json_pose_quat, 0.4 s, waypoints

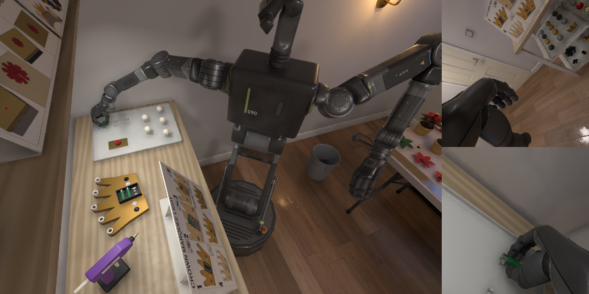R 67 -835 21, 1 -1 -100, 64 -77 2, 10, tips 15 34 124, 24 58 125, 7 59 125, -10 40 61, -21 40 55. L 113 433 163, 36 27 -89, -77 63 -11, 60, tips 15 -9 124, 21 -84 125, 4 -84 125, -12 -85 122, -27 -84 111. Base. Camera 720 31 896, -63 -18 -75, -33 94 5
{"right": {"position": [0.067, -0.835, 0.021], "rotation": [0.008, 0.941, 0.340, 0.005], "gripper": 0.010, "thumb": [0.015, 0.034, 0.124], "index": [0.024, 0.058, 0.125], "middle": [0.007, 0.059, 0.125], "ring": [-0.010, 0.040, 0.061], "little": [-0.021, 0.040, 0.055]}, "left": {"position": [0.113, 0.433, 0.163], "rotation": [0.226, -0.428, 0.874, 0.046], "gripper": 0.060, "thumb": [0.015, -0.009, 0.124], "index": [0.021, -0.084, 0.125], "middle": [0.004, -0.084, 0.125], "ring": [-0.012, -0.085, 0.122], "little": [-0.027, -0.084, 0.111]}, "base": [0.000, 0.000, 0.000]}

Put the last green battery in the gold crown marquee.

{"right": {"position": [0.067, -0.834, 0.026], "rotation": [0.008, 0.939, 0.343, 0.004], "gripper": 0.000, "thumb": [0.016, 0.044, 0.121], "index": [0.022, 0.052, 0.123], "middle": [0.006, 0.054, 0.123], "ring": [-0.010, 0.041, 0.057], "little": [-0.021, 0.040, 0.052]}, "left": {"position": [0.112, 0.433, 0.163], "rotation": [0.225, -0.428, 0.874, 0.045], "gripper": 0.059, "index": [0.021, -0.084, 0.126], "ring": [-0.012, -0.086, 0.122], "little": [-0.028, -0.087, 0.109]}}
